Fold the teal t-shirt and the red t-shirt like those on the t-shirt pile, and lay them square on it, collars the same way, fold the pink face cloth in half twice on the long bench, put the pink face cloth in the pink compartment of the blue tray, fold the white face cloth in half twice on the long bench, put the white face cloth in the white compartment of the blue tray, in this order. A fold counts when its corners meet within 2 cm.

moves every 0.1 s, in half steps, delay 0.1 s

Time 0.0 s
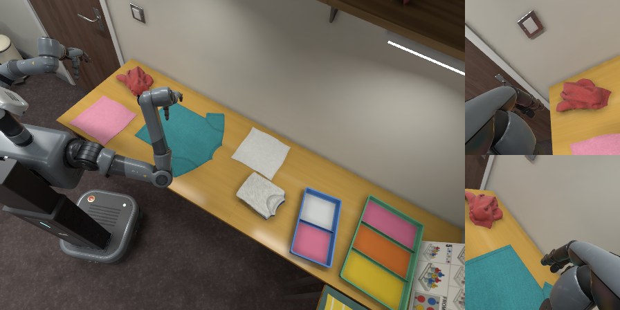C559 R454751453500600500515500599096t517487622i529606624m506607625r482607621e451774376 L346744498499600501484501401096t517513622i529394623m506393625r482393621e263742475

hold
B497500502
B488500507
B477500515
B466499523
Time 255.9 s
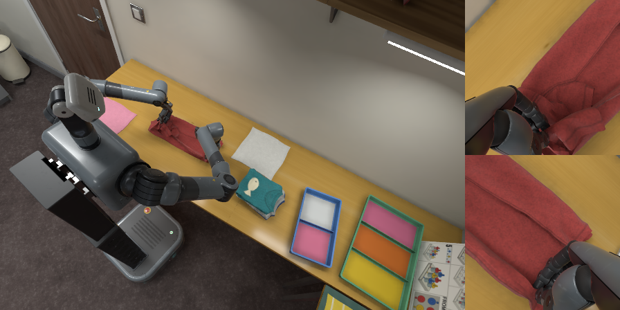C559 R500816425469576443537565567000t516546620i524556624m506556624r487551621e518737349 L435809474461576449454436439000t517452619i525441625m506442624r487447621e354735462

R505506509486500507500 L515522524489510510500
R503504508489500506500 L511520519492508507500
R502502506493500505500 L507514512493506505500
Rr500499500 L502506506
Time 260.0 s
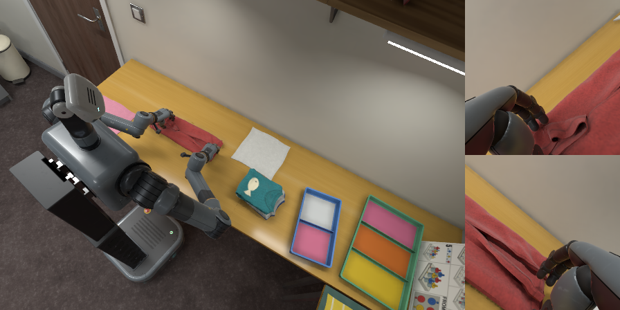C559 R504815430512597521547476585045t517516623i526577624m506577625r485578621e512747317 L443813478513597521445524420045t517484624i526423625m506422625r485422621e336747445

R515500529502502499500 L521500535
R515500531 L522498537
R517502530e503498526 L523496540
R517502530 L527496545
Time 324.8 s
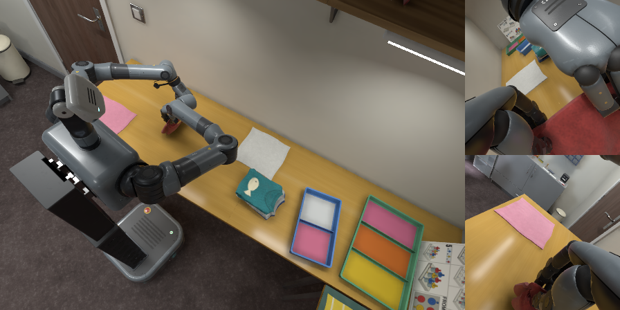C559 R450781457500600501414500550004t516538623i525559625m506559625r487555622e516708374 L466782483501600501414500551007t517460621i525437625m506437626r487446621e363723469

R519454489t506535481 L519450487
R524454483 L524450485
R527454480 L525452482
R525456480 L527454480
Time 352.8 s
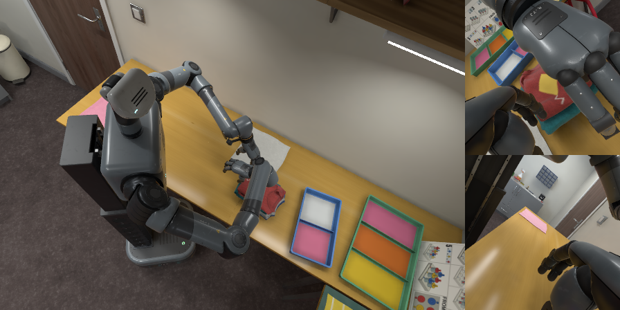C559 R532783386479597516422474557065t516506624i527587625m506588625r484588621e524717293 L547784408483598514422478559066t517495624i527412625m506412625r484412621e475720481

R498480501 L500480500
L500490500
R500498500
hold
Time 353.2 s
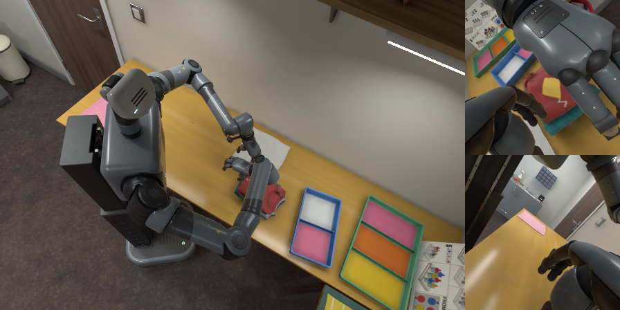C559 R532779385479597516422474557065t516506624i527587625m506588625r484588621e525714292 L547779408483598514422478559066t517495624i527412625m506412625r484412621e475719482

hold
R507498495499504498500
R517496489499508496500
R532494482495514493500
R544494475493520492500 L500500500
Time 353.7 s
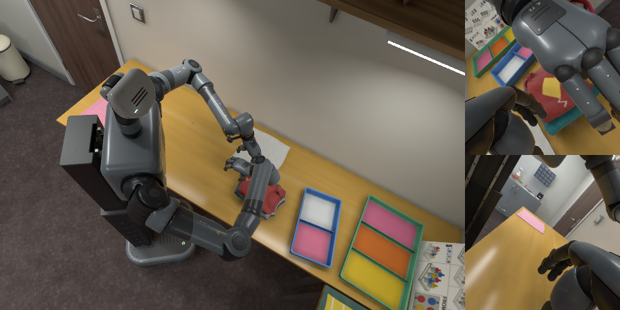C559 R534778384481597516423475559065t516506624i527587625m506588625r484588621e524713290 L547779408483598514422478559066t517495624i527412625m506412625r484412621e475719482

R558496466490526491500
R567498461490528489500e497472475
R571496461487530488500
R571494461485532488500
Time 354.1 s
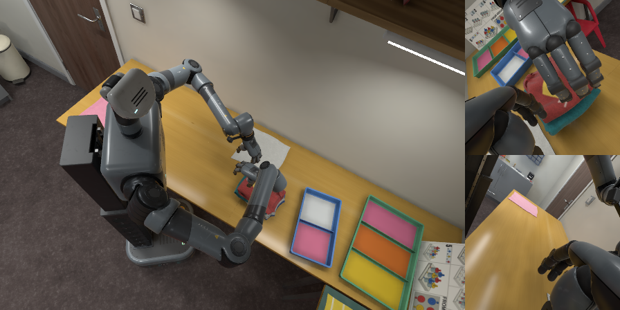C559 R546778378490599512434485573065t516506624i527587625m506588625r484588621e524709285 L547779408483598514422478559066t517495624i527412625m506412625r484412621e475719482

R570494459486532490500
R571492457486532490500
R572494459484530491500
R574494462485530493500e505474502
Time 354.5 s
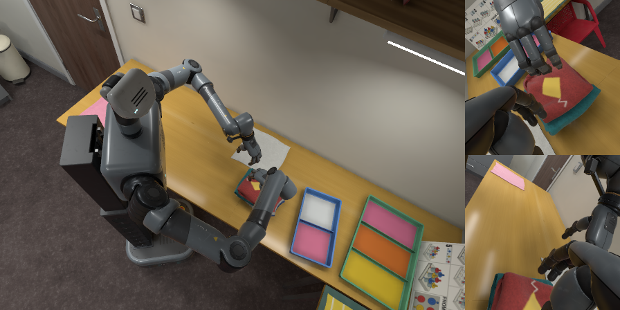C559 R562776368499600502452498588065t516506624i527587625m506588625r484588621e523704282 L547779408483598514422478559066t517495624i527412625m506412625r484412621e475719482

R574494464485532493500e507476506
R578494463483532494500
R575496462483530495500
R575496460483530495500
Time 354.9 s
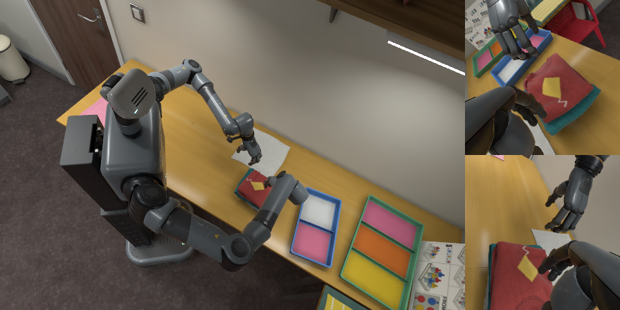C559 R578775360503599490474511596065t516506624i527587625m506588625r484588621e525700283 L547779408483598514422478559066t517495624i527412625m506412625r484412621e475719482

R565498463484526497500
R554496472487522498500
R538496482491516499500
R523498487495510498500
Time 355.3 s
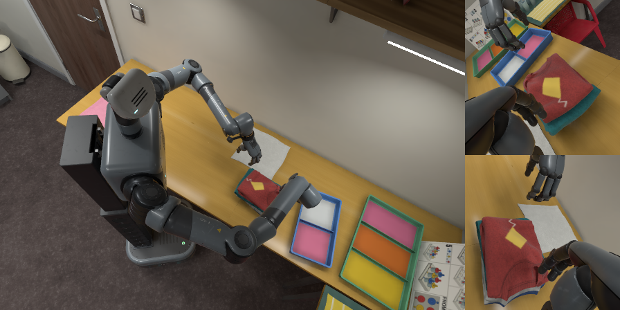C559 R592774351501598478494522597065t516506624i527587625m506588625r484588621e527699289 L547779408483598514422478559066t517495624i527412625m506412625r484412621e475719482

R511498494
hold
hold
hold
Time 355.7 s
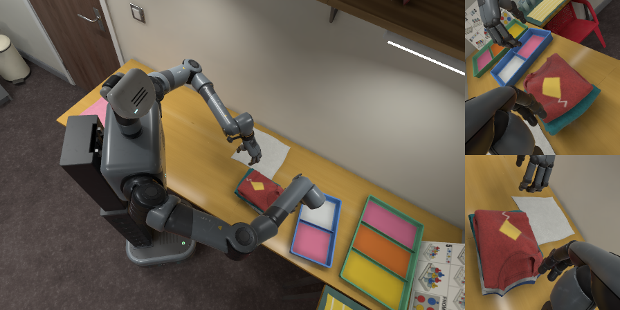C559 R596774350501597476498524597065t516506624i527587625m506588625r484588621e527699290 L547779408483598514422478559066t517495624i527412625m506412625r484412621e475719482

R496504506502506499500t500499500i500501500
R494508513504510501500m500501500r500501500
R489516523508516499500e497500492
R484522531510524498500t500499500i500502500m500502500r500502500
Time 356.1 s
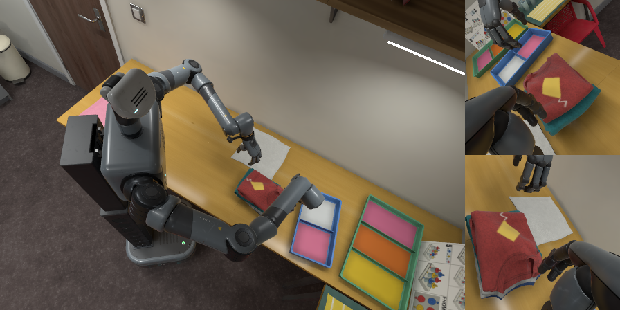C559 R595775351500597478502522597066t516505624i527588625m506588625r484588621e527699289 L547779408483598514422478559066t517495624i527412625m506412625r484412621e475719482

R480526537512530498500
R478528540514532497500t501498500r500502500
R480528537516532496500m500501500
R480530533516532496500i500501500m500501500
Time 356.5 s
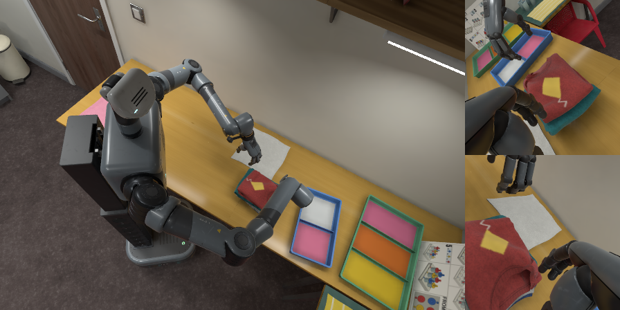C559 R591780359498599486522514596069t516504624i527590625m506590625r484590621e526700286 L547779408483598514422478559066t517495624i527412625m506412625r484412621e475719482

R484534525515530494500t500499500
R488534519512528493500
R490534512511526494500e491514488
R492536507511524494500e489522487
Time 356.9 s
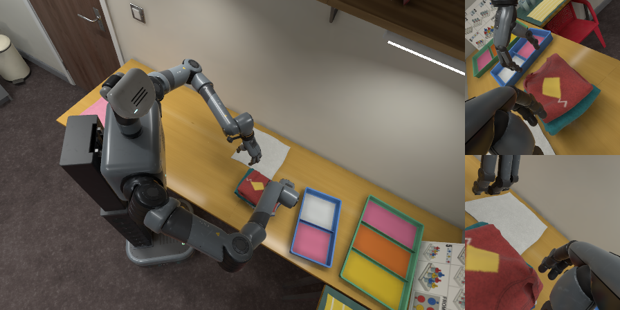C559 R588787365499600497544503590071t517503624i528590625m506591625r483591621e524703283 L547779408483598514422478559066t517495624i527412625m506412625r484412621e475719482

R497534503509522495500
R497534499508518497500
R501530497505512496500
R499530498501508497500
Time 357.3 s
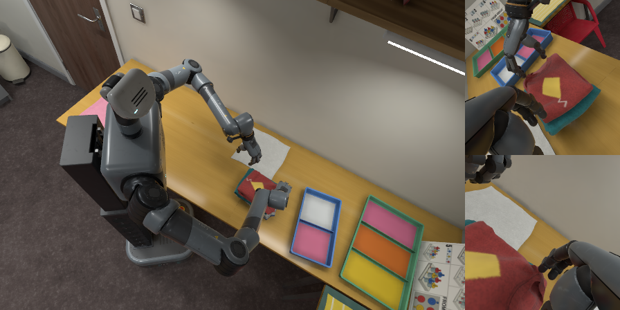C559 R587794366502600503558496582071t517503624i528590625m506591625r483591621e521710281 L547779408483598514422478559066t517495624i527412625m506412625r484412621e475719482

R500526500
R499522498
R500518500
R500514500
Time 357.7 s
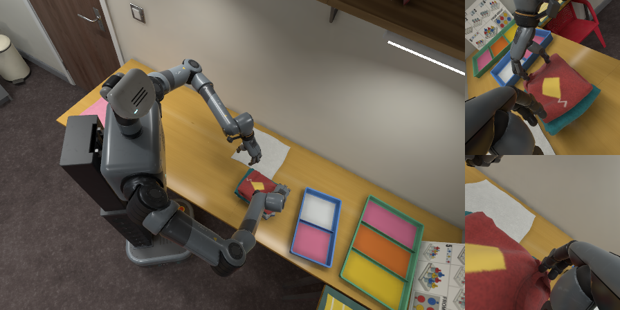C559 R587800366503600503561495579071t517503624i528590625m506591625r483591621e520715282 L547779408483598514422478559066t517495624i527412625m506412625r484412621e475719482

R500510500
Rt500499500i500501500m500501500r500501500
R499502503
Rt500497500i500503500m500503500r500503500
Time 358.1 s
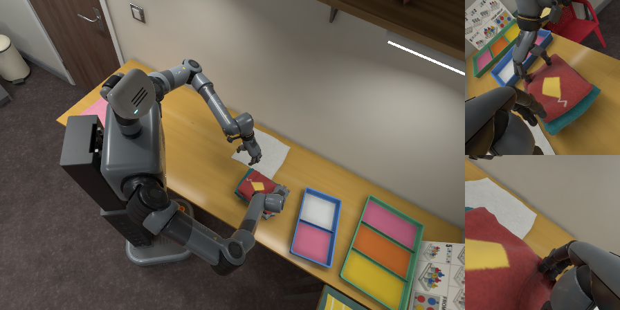C559 R587802366503600503561495579072t517503624i528591625m506591625r483591621e520716282 L547779408483598514422478559066t517495624i527412625m506412625r484412621e475719482

R501500502
R503500503t500497500i500503500m500503500r500504500
R506500504t500496500i500504500m500504500r500504500
R506498504
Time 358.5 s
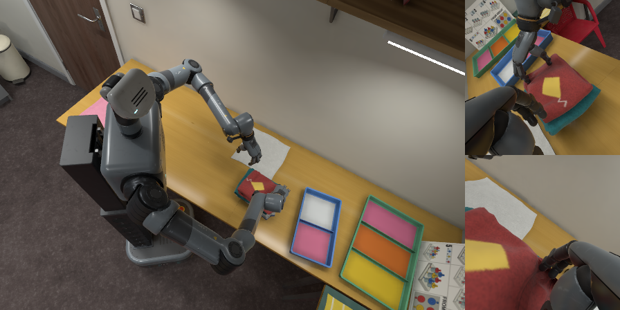C559 R587803367503600503561495579078t517500624i528594625m506594625r483594621e520717283 L547779408483598514422478559066t517495624i527412625m506412625r484412621e475719482

R507498506t500494500i501506500m500506500r500505500
R505500507t500497500i500503500m500504500
R505498507t500495499i500505499m500506500r499506500
R506498504
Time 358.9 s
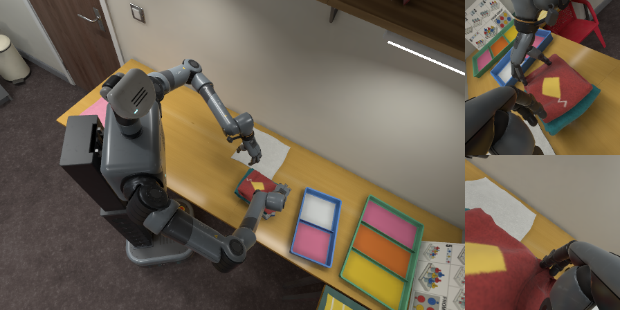C559 R588803368503600503561495579090t517493624i528600625m506600625r483600621e521716285 L547779408483598514422478559066t517495624i527412625m506412625r484412621e475719482

Rt500496499m500504500r500503500
R500498500
R500496500i500501500r500501500
R500494500
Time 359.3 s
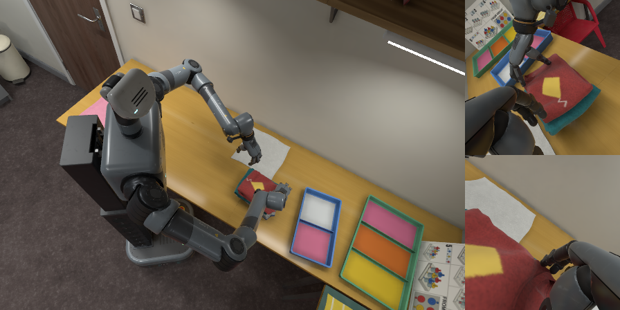C559 R589802368503600503561495579096t517490623i529603624m506604625r482604621e521716285 L547779408483598514422478559066t517495624i527412625m506412625r484412621e475719482

R500490500
R500482500
R502474499
R500468500
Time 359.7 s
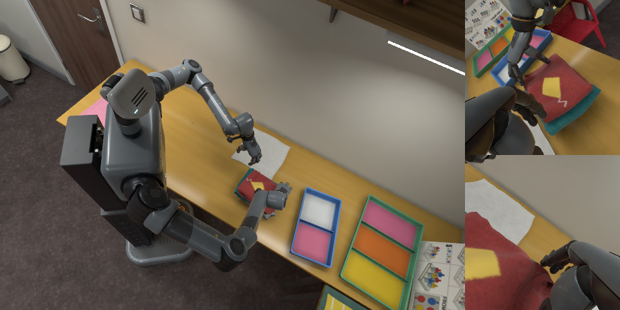C559 R589800368504600503561495579096t517489623i529603624m506605625r482604621e521715285 L547779408483598514422478559066t517495624i527412625m506412625r484412621e475719482

R500466500500498500500
R501464497t500502501i500498501m500498500r500498500
R505462490497494503500t500506502i500497501e513456500
R509462484493488505500t500502501i500499501
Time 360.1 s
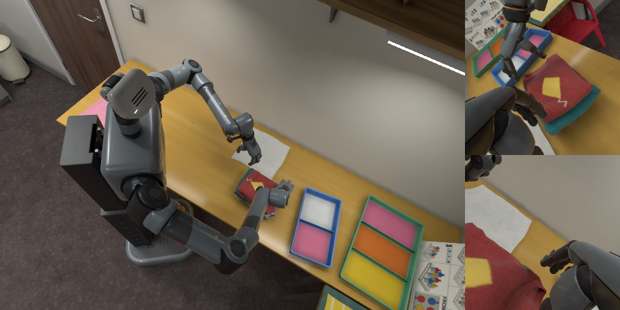C559 R589793368504600503560495580096t517489623i529603625m506604625r482604621e522711282 L547779408483598514422478559066t517495624i527412625m506412625r484412621e475719482

R516460475489482506500t500504501i500496500m500495500r500495500
R518462468486476509500t500503501i500498501m500499500r501494500
R521458465484472510500t500516503i500493501m500496500
R519460463483470511500t500501500i500501499m500496500
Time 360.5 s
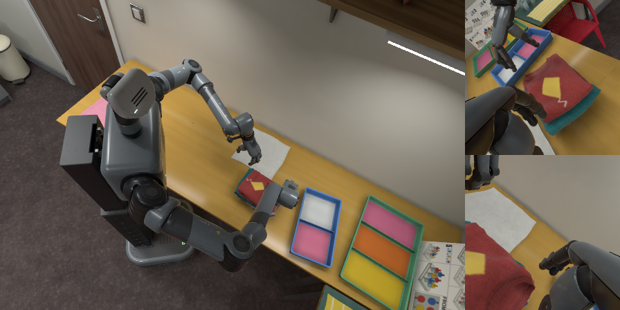C559 R592785363499600497549503587088t517494624i528597626m506600625r483599621e525700284 L547779408483598514422478559066t517495624i527412625m506412625r484412621e475719482

R517466466482472509500t500503499i500496499m500491500r500495500
R516470469483474506500t500503498i500495498
R512478474487480505500i499493499r500495500
R508486482492488503500t500501499i500498499m500495500r500495500
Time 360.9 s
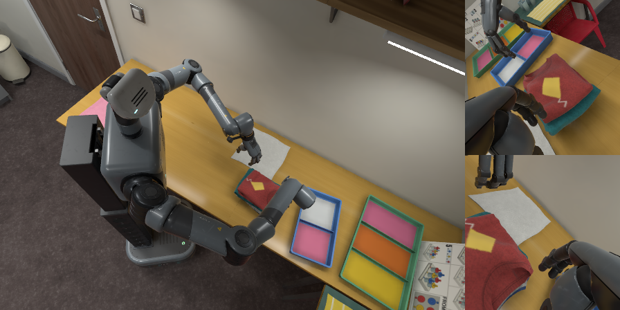C559 R596777355496599484530517594074t517502624i528592625m506593625r483593621e527697288 L547779408483598514422478559066t517495624i527412625m506412625r484412621e475719482

R505492492496494501500t500502500i500498500m500498500
Rt500511500i499493500m500496500
R500500500t500501500i500499500m500499500
hold
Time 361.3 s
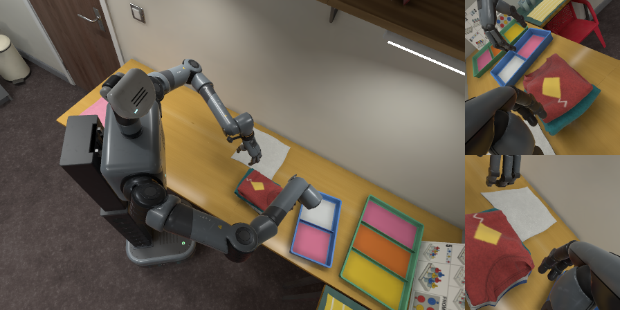C559 R597775352495598480524520595064t517507624i527587625m506589625r484589621e527697289 L547779408483598514422478559066t517495624i527412625m506412625r484412621e475719482

hold
B496500494
B489500484
B481500471
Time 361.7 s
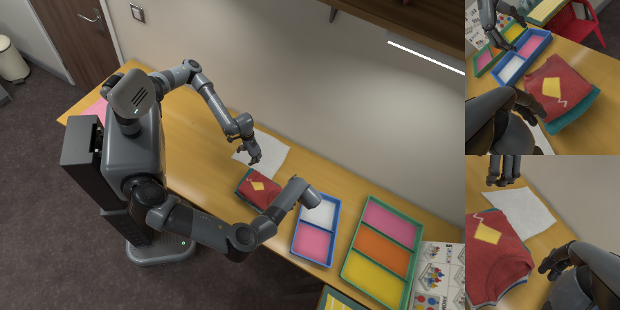C559 R597776352495598480524521595066t517506624i527588625m506588625r484589621e526697289 L547779408483598514422478559066t517495624i527412625m506412625r484412621e475719482

R493494494 L494496496 B474501459
R493494492 L493494494 B468502449
B462502440
L499498496 B457503435
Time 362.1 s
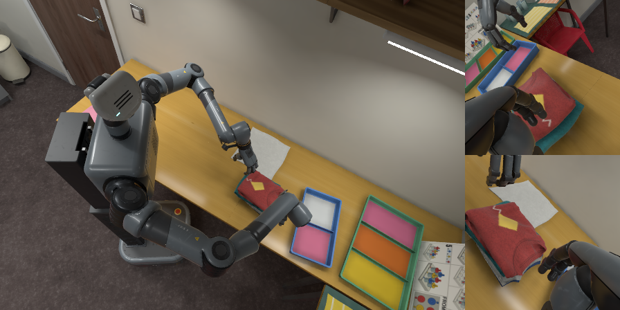C559 R584775331493598480535521591066t517506624i527588625m506588625r484589621e507697277 L541779393484598516430478567066t517495624i527412625m506412625r484412621e478719474

R496498501 B453503430
B450503425
B449504423
B449504421
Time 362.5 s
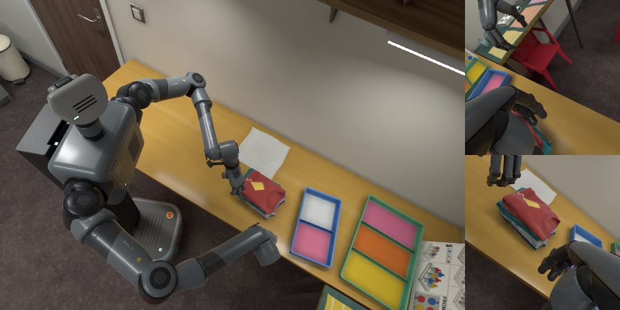C559 R553775298489598483553521582066t517506624i527588625m506588625r484589621e467697261 L524779367488598519445478581066t517495624i527412625m506412625r484412621e480719461

B449504423
B451503428
R501500504 B455503432
B459503438
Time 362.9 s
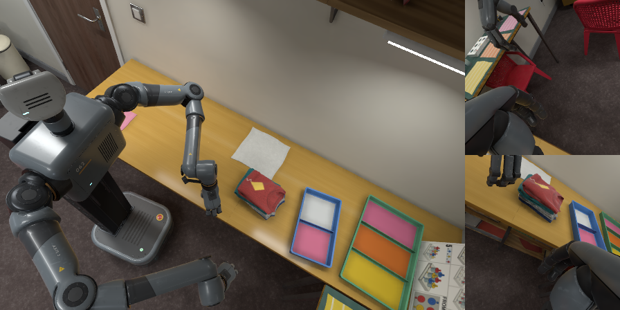C559 R512775270485598486571520567066t517506624i527588625m506588625r484589621e419697254 L500779344493598521465478591066t517495624i527412625m506412625r484412621e479719445

B464502446
R504502501 L503502501 B471502457
B478501468
R507502502 B485501478
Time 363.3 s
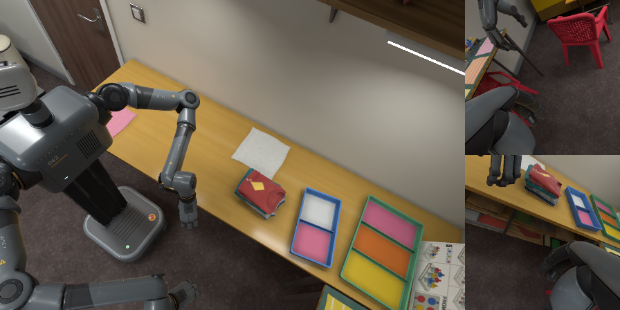C559 R479775256484598488581520555066t517505624i527588625m506588625r484589621e385697256 L479779331497598522481478596066t517495624i527412625m506412625r484412621e476719434

B493501490
R507500502 L505502502 B498501498
B499501506
R502502499 B497501512
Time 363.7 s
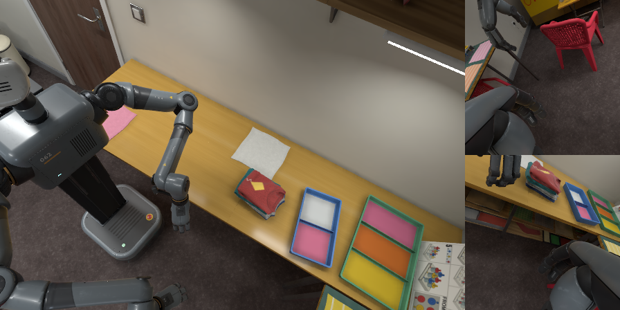C559 R472775255483598489583520552066t517505624i527588625m506588625r484589621e378697258 L474779330498598522485478596066t517495624i527412625m506412625r484412621e474719433

B495500520
B493500527
R499496504 L498498505 B491500534
B490500540
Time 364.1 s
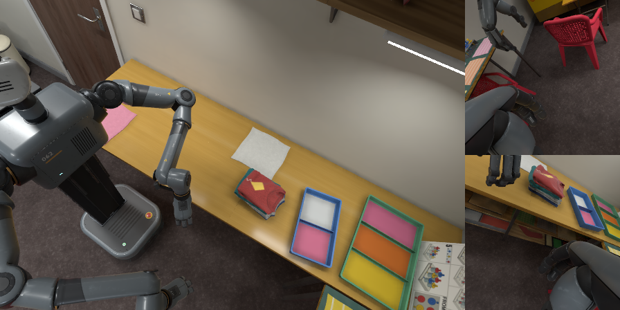C559 R477775262483598488580520556066t517505624i527588625m506588625r484589621e383697260 L475779337496598522480478595066t517495624i527412625m506412625r484412621e470719440

B489500547
R501500502 L503500501 B487500553
B485500558
B484500564
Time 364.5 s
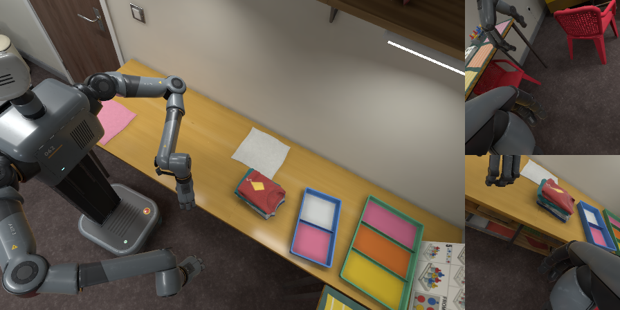C559 R487775280485598486573521566066t517505624i527588625m506588625r484589621e394697267 L477779355493598521468478592066t517495624i527412625m506412625r484412621e458719456

R499498503 B483499570
B482499575
L499500503 B481499578
B480499581
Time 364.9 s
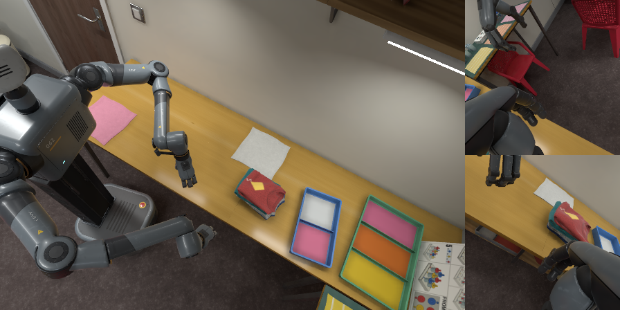C559 R498775310488598483559520578066t517505624i527588625m506588625r484589621e409697279 L473779381490598519451478584066t517495624i527412625m506412625r484412621e435719477

B479498585
B479498588
B478498589
R499498503 B478498589
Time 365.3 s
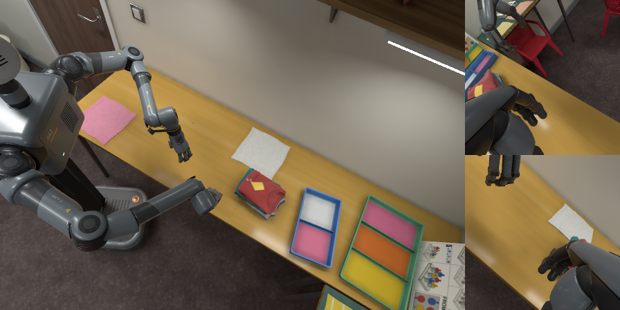C559 R503775349492598481539521590066t517505624i527588625m506588625r484589621e424697297 L462779412485598516433478571066t517495624i527412625m506412625r484412621e403718496

B477498591
B477498592
B477498591
B478498590
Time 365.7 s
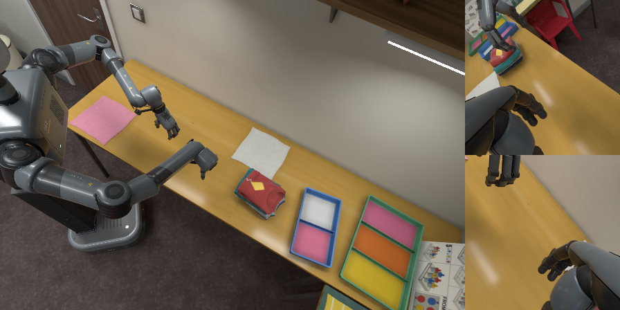C559 R498775391497598480515521597066t517505624i527588625m506588625r484589621e435697321 L443779441482598512417478551066t517495624i527412625m506412625r484412621e364718508

R499500498 B478498588
B478498587
B479498584
B480498581
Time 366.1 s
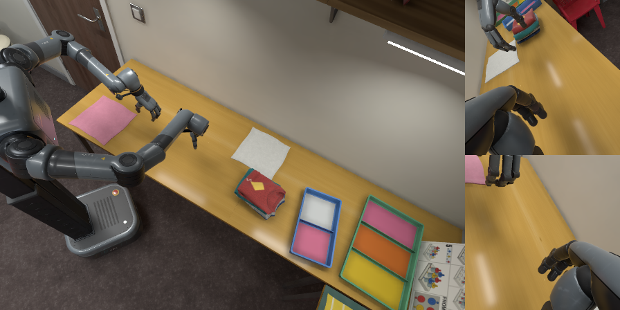C559 R483775430502598479490521597066t517505624i527588625m506588625r484589621e439697346 L417779465479598507407478528066t517495624i527412625m506412625r484412621e324718509

B480498577
B481498573
B482498569
R501500497 B484498564
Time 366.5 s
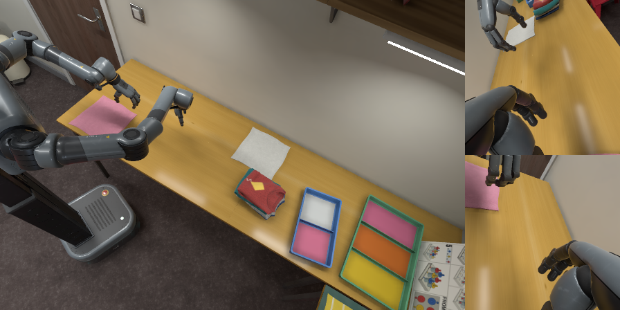C559 R461775461507598481468521592066t517505624i527588625m506588625r484589621e438697370 L388779480478598502403478506066t517495624i527412625m506412625r484412621e288718502

L502500499 B485498558
B486498552
B487498547
B489499542
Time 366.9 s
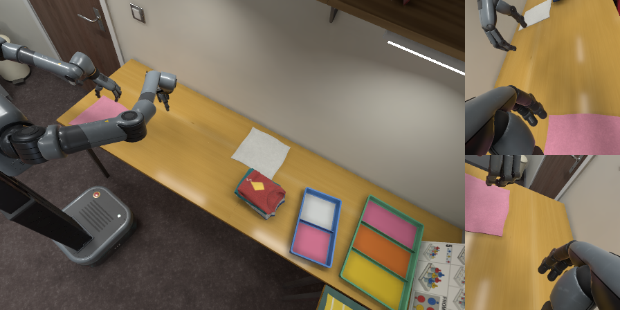C559 R439775481511598482452521585066t517505624i527588625m506588625r484589621e433697387 L364779487478598498403478488066t517495624i527412625m506412625r484412621e262719490

R501500497 L501500497 B491499536
R504500499 L504500499 B492499530
B493499524
R502500499 B495499517
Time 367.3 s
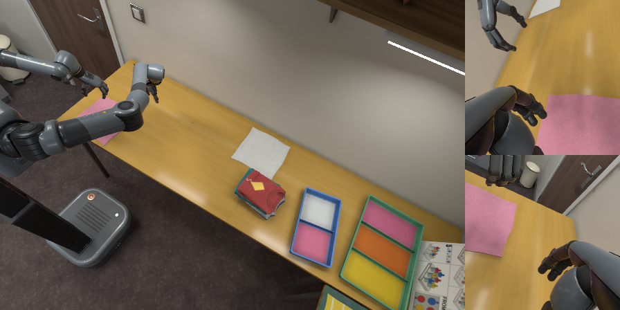C559 R424775492513598484443521579066t517505624i527588625m506588625r484589621e428697397 L349779488479598496405478478066t517495624i527412625m506412625r484412621e247719481

R501500497 B498499511
L502500499
hold
hold
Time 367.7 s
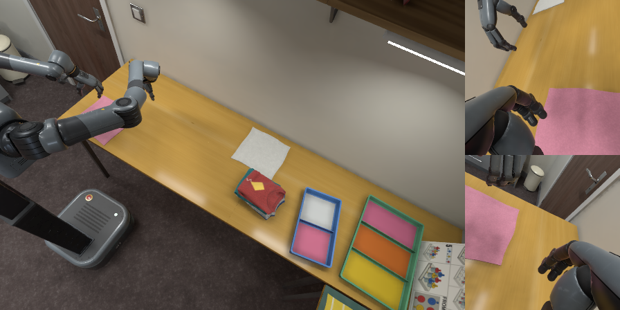C559 R419775494513598484440521577066t517505624i527588625m506588625r484589621e427697400 L344779489479598495406478474066t517495624i527412625m506412625r484412621e242719477

hold
hold
B500500500
R500508500e500508500 L500508500e500508500
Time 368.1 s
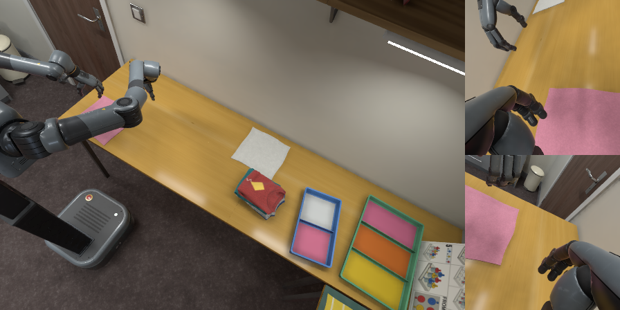C559 R419775494513598484440521577066t517505624i527588625m506588625r484589621e427697400 L345779489479598495406478474066t517495624i527412625m506412625r484412621e242719477

R500526500e500524500 L500526500e500524500
R500542500e500540500 L500542500e500540500
R500548500e500548500 L500548500e500548500
R500548500e500548500 L500546500e500548500
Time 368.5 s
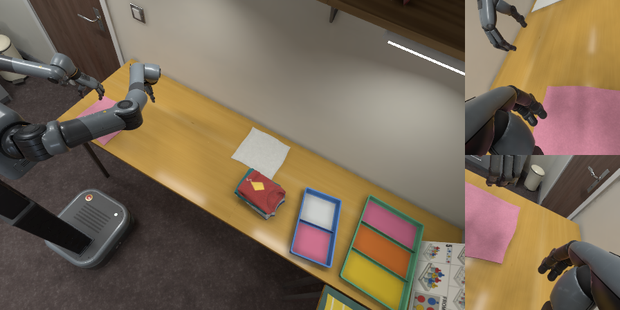C559 R419780494513598484440521577066t517505624i527588625m506588625r484589621e426702400 L345784489479598495406478474066t517495624i527412625m506412625r484412621e242723477

R500540500e500542500 L500540500e500544500
R500524500e500530500 L500526500e500530500
hold
hold
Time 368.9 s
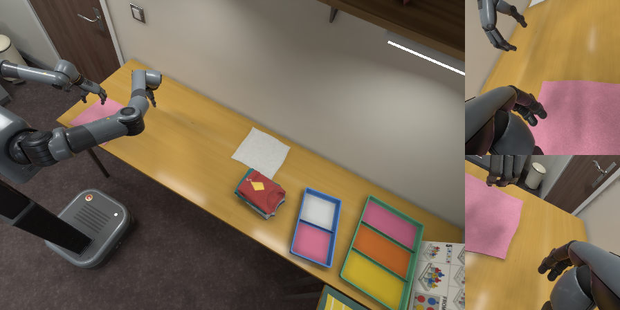C559 R419789494513598484440521577066t517505624i527588625m506588625r484589621e427710400 L345793489479598495406478474066t517495624i527412625m506412625r484412621e242732477

hold
hold
R500502500
R497502497t500501500i500498500r500499500 Lt500499500i500501500r500501500
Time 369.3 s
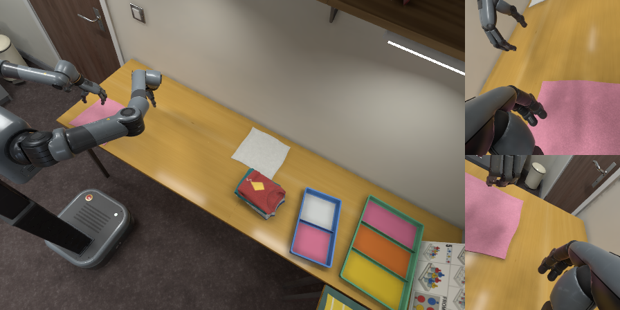C559 R419789494513598484440521577066t517505624i527588625m506588625r484589621e427711400 L345793489479598495406478474066t517495624i527412625m506412625r484412621e242732477

R490500491t500505500i500496500m500498500 L498502507500504500500t500494500i500503500m500502500
R478500480503498501500t500503500i500497500m500496500r500496500 L497502516501508497500t500497500m500503500r500503500
R459502470503496501500t500509500i500495500 L498504529501514496500t500492500i500505500
R444502459503494501500t500501500i500499500m500499500r500499500 L497506537501520496500t500500499i500501500r500501500
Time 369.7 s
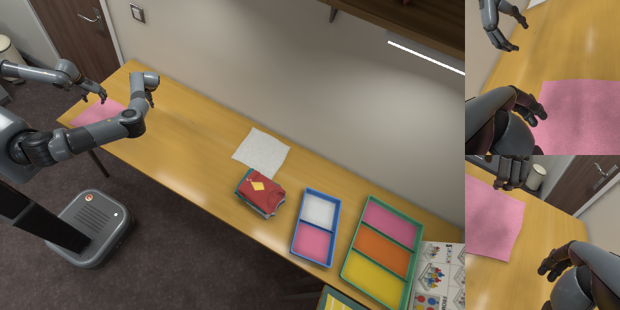C559 R416789492513598485439519577060t517509624i527585625m506585625r484586621e428710398 L344793491479598496405479478060t517491624i527415625m506414625r484414621e242732477

R430504455503492503500i500499500m500499500r500496500e517486466 L494504547502524493500t500501500m500501500r500505500
R423506452503492503500t501509499i499493500m500495499r501492500e514486469 L493506556501526491500t501491499i500506499m500505499r501508500
R416508450504490505500t500500499i500499500m500499500r500499500e512488474 L494512560499528492500t500499500i500501500m500501500r500501500
R410510446504490505500t500504500i500495500m500495500r500497500e510496475 L495516562500530494500t500496500i500505500m500506500r500503500e510502505
